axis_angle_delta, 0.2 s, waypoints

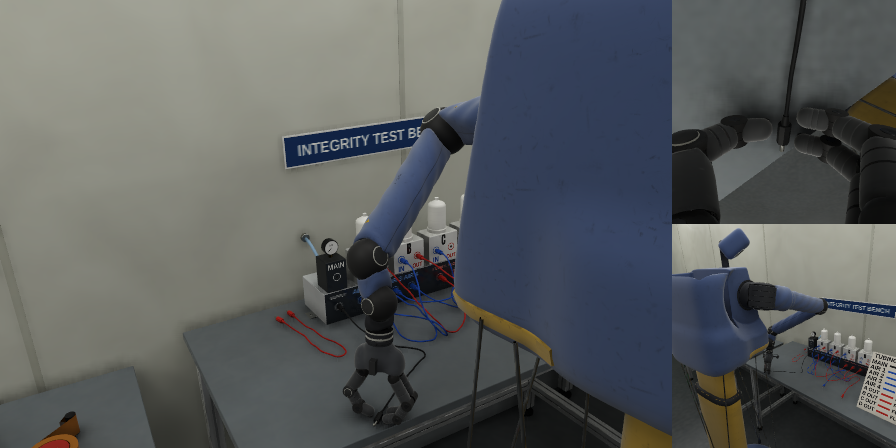R 429 113 4, -8 12 -99, -84 -54 1, 23, tips 0 -24 158, 15 22 159, -15 22 160. Base. Camera -361 719 799, 79 -52 -32, -57 -82 -6

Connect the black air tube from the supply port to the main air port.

position: 0.0 0.0 -0.1; rotation: 0.98 -0.07 0.19 0.1; gripper: 1.3; thumb: 0.0 0.6 0.0; index: 0.0 -0.4 0.1; middle: 0.0 -0.5 0.0
base: 0.0 0.0 0.0
